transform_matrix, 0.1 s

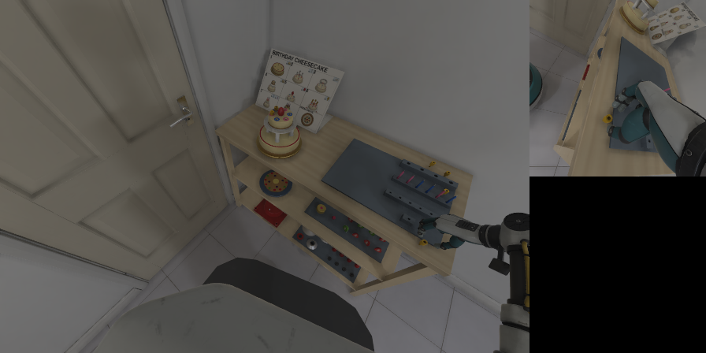R 459 -402 57, 0 0 -100, 54 84 0, 34, tips 15 22 124, 24 72 126, 6 71 126, -10 40 66, -21 39 59. Base. Camera 59 21 696, 55 22 -80, 37 -93 0
matrix: -0.841 0.542 0.000 0.459 0.542 0.841 0.002 -0.402 0.001 0.002 -1.000 0.057; gripper: 0.034; thumb: 0.015 0.022 0.124; index: 0.024 0.072 0.126; middle: 0.006 0.071 0.126; ring: -0.010 0.040 0.066; little: -0.021 0.039 0.059
base: 0.000 0.000 0.000

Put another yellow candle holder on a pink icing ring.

matrix: -0.840 0.542 0.000 0.458 0.542 0.840 0.001 -0.401 0.001 0.001 -1.000 0.055; ring: -0.010 0.041 0.065
